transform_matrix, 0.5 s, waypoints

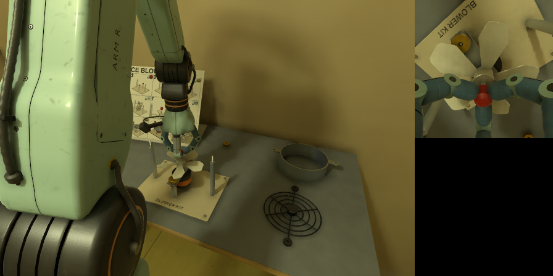R 362 99 126, -1 0 -100, 92 39 0, 12, tips 0 -15 131, 12 7 131, -12 7 131. Base. Camera -113 -190 526, 78 34 -53, 39 -92 0
matrix: -0.387 0.922 -0.006 0.362 0.922 0.387 0.001 0.099 0.003 -0.005 -1.000 0.126; gripper: 0.012; thumb: 0.000 -0.015 0.131; index: 0.012 0.007 0.131; middle: -0.012 0.007 0.131
base: 0.000 0.000 0.000

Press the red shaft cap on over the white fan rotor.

matrix: -0.387 0.922 -0.005 0.362 0.922 0.387 0.001 0.099 0.003 -0.004 -1.000 0.117; gripper: 0.000; thumb: 0.000 -0.003 0.122; index: -0.005 -0.003 0.116; middle: 0.006 -0.003 0.116
